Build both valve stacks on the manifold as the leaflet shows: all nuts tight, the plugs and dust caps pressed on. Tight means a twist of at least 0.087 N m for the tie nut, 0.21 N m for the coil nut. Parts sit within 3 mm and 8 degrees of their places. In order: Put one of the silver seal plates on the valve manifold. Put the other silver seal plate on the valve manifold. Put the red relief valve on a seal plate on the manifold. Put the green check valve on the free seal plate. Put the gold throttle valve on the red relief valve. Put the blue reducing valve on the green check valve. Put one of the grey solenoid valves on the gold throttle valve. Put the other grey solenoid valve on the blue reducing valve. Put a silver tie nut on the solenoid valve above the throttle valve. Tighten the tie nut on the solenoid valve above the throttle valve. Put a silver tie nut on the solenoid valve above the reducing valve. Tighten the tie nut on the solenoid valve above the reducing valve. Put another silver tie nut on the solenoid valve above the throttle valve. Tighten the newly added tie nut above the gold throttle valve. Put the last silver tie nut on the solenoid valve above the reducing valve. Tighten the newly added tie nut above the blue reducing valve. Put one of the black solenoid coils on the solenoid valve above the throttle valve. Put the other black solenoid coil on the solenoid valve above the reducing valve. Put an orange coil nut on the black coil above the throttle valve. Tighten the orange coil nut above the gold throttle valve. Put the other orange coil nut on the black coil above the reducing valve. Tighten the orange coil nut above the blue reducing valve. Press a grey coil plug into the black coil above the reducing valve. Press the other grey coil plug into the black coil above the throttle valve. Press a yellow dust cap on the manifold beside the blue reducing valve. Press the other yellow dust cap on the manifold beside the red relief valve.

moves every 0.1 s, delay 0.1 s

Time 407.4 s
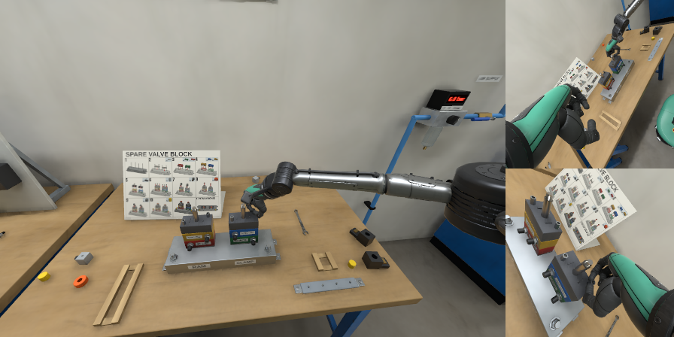C532 R502609357500600499454500589000t517537605i518558608m506545563r490541557l478541552e588543298 L411539278500600500460500408012t517472606i517433608m506456574r490460566l479461559e375560217

R502500498501547499500r500501499
R502500497501547499500i502489493r500501499e470504512
R501500497501547499500t500506497
R501500497501547499500
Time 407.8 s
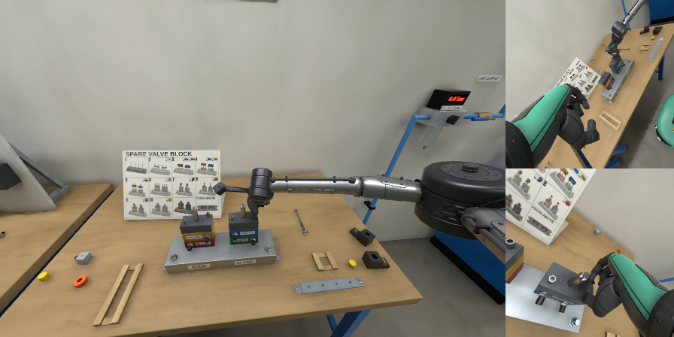C532 R502609357500600500519500598000t518537605i518557608m506545563r490543556l478542551e577545302 L411539278500600500460500408012t517472606i517433608m506456574r490460566l479461559e375559216

R501500497501547499500e459506509
R501500497500543499500t500505498i502492495
R501499497500526499500t500502499i501497499
R501499498500503500500t500499500i500501500
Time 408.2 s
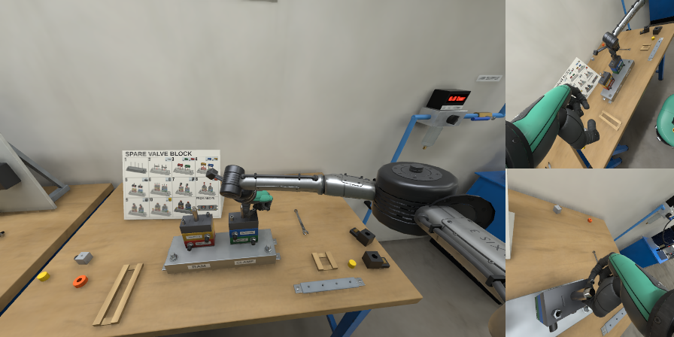C532 R502609356500600499567500574000t519536606i519557608m506545563r490543556l478542551e563548304 L411539278500600500460500408012t517472606i517433608m506456574r490460566l479461559e375559216

R501500499500476501500
R502500499500455501500t500498500i499502500e539490494
R502500500500444501500t500497500i500502500
R500500500500442501500t499493500i499507500m500500502r500499501l500499501
